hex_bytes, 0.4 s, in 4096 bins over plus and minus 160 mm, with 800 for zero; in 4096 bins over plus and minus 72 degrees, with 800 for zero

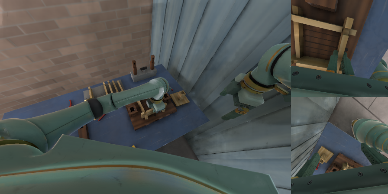R 328 353 193, 0 100 1, -34 0 -94, 110. L 52 526 257, 0 100 1, 42 1 -91, 11. Base. Camera 615, 0 84 55, 100 0 0

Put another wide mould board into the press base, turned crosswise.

80080080080080080000080580D803800800800B93800800800
